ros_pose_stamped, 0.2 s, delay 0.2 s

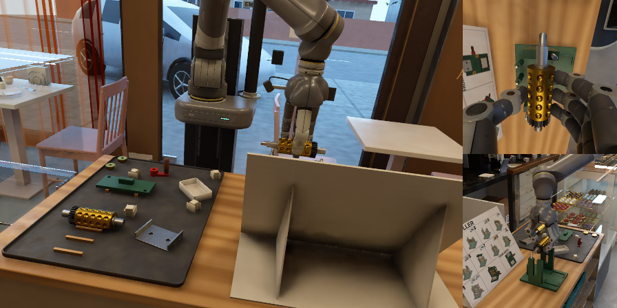R 509 324 179, 0 -1 -100, -100 0 0, 33, tips 0 -29 175, 30 27 178, 0 27 178, -30 28 178. Base. Camera 1291 245 464, -91 -10 -39, -14 99 9
pose: {position: {x: 0.5087, y: 0.3242, z: 0.1786}, orientation: {x: 0.706, y: -0.708, z: 0.003, w: 0.002}}
gripper: {position: 0.0333}
thumb: {thumb_x: 0.0000, thumb_y: -0.0291, thumb_z: 0.1752}
index: {index_x: 0.0303, index_y: 0.0273, index_z: 0.1784}
middle: {middle_x: 0.0000, middle_y: 0.0275, middle_z: 0.1781}
ring: {ring_x: -0.0303, ring_y: 0.0276, ring_z: 0.1779}
base: {forward: 0.0000, left: 0.0000, turn_left: 0.000}

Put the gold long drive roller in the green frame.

pose: {position: {x: 0.5086, y: 0.3256, z: 0.1444}, orientation: {x: 0.706, y: -0.708, z: -0.001, w: 0.001}}
gripper: {position: 0.0187}
thumb: {thumb_x: 0.0000, thumb_y: -0.0005, thumb_z: 0.1634}
index: {index_x: 0.0303, index_y: 0.0098, index_z: 0.1731}
middle: {middle_x: 0.0000, middle_y: 0.0099, middle_z: 0.1726}
ring: {ring_x: -0.0303, ring_y: 0.0110, ring_z: 0.1728}
base: {forward: 0.0001, left: 0.0000, turn_left: 0.000}
